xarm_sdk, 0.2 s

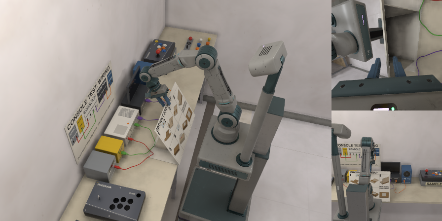R 427 16 264, -50 -2 -87, 86 4 -50, 30. Base. Camera 28 1195 1505, 22 -66 -72, -94 -33 1
arm.set_servo_cartesian([427.4, 15.6, 263.9, -149.9, -0.2, 92.7])
arm.set_gripper_position(230)
base.move(0.0, 0.0, 0.0)

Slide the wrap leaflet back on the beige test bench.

arm.set_servo_cartesian([416.6, 14.9, 246.6, -150.1, -0.1, 92.7])
